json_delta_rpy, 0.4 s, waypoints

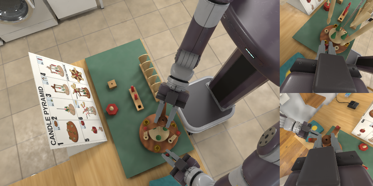R 509 155 291, 59 57 -57, 69 -72 0, 30. L 526 260 136, 31 -72 -63, -92 -39 0, 13. Camera 610 260 932, -10 -33 -94, -92 39 -4

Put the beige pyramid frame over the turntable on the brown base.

{"right": {"position": {"x": -0.6, "y": -0.4, "z": -10.7}, "grip": 0.00}, "left": {"position": {"x": -0.2, "y": 0.1, "z": 0.1}, "grip": 0.00}}
